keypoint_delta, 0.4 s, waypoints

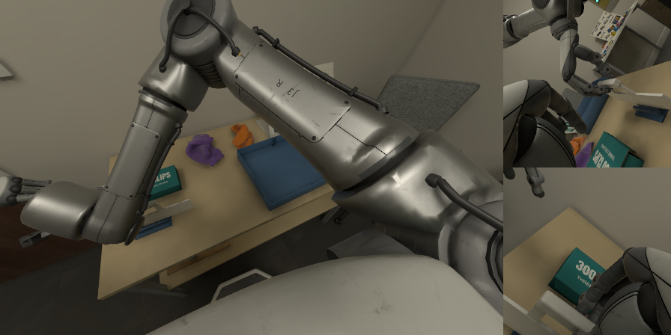R -349 458 210, 2 100 1, -44 0 90, 11, tips 16 36 134, 25 64 135, 6 64 135, -11 63 131. L -565 438 240, 41 82 39, -90 42 6, 50, tips 11 -6 134, 16 -96 135, 7 -47 80, -11 -44 71. Base. Camera 590, 0 78 63, 100 0 0

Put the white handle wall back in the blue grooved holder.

R500511500495500511506500490t497513496i499493498m500497498r500499499 L500500500505498500496502501t501500500i499500500m500500501r500500501
